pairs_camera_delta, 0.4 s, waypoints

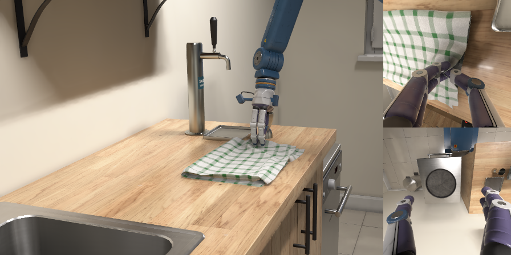R 375 -466 1904, 4 97 23, -40 23 -89, 126, tips 0 -75 146, 12 74 147, -12 74 147. L 196 36 1538, -12 99 -10, 40 14 91, 0, tips 0 3 145, 12 -2 146, -12 -3 146. Camera 1340, -4 -97 -23

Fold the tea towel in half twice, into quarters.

R: position x=+0 y=+0 z=+0 | L: position x=+4 y=-2 z=+5 rotation rx=-0.1 ry=+0.0 rz=+0.1 grip=+33 thumb thumb_x=+0 thumb_y=+22 thumb_z=+1 index index_x=+0 index_y=-29 index_z=+1 middle middle_x=+0 middle_y=-27 middle_z=+1
